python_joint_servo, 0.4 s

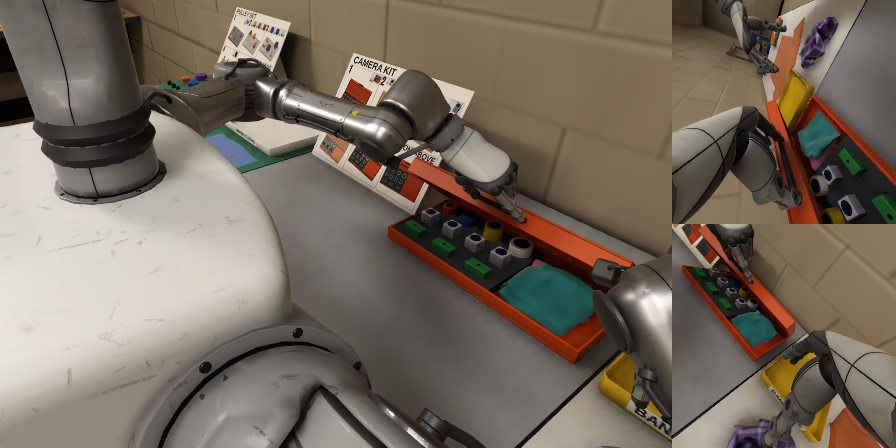R joints 33 48 -21 144 51 -101 44, 514 -202 166, 0 0 -100, 92 40 0, 104, tips 9 -10 133, 26 111 135, 7 113 136, -11 43 71. L joints 60 62 -61 130 49 -49 -6, 621 102 174, 58 2 -81, -10 99 -4, 52, tips 11 -5 134, 17 -99 138, 7 -49 68, -11 -46 60. Torso joints 622. Base. Camera 29 -309 585, 45 69 -56, 84 -55 0
right.servo_j([0.579, 0.839, -0.371, 2.514, 0.887, -1.762, 0.768])
right.gripper.move(0.104)
right.move_thumb(0.009, -0.010, 0.133)
right.move_index(0.026, 0.111, 0.135)
right.move_middle(0.007, 0.113, 0.136)
right.move_ring(-0.011, 0.043, 0.071)
left.servo_j([1.051, 1.074, -1.067, 2.262, 0.862, -0.854, -0.100])
left.gripper.move(0.052)
left.move_thumb(0.011, -0.005, 0.134)
left.move_index(0.017, -0.099, 0.138)
left.move_middle(0.007, -0.049, 0.068)
left.move_ring(-0.011, -0.046, 0.060)
torso.move(0.622)
base.move(0.000, 0.000, 0.000)

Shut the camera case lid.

right.servo_j([0.578, 0.839, -0.371, 2.513, 0.887, -1.761, 0.767])
right.move_thumb(0.009, -0.011, 0.133)
right.move_index(0.026, 0.113, 0.136)
left.servo_j([0.910, 1.040, -1.083, 2.331, 0.610, -0.876, -0.041])
left.gripper.move(0.037)
left.move_thumb(0.012, -0.019, 0.134)
left.move_index(0.016, -0.093, 0.139)
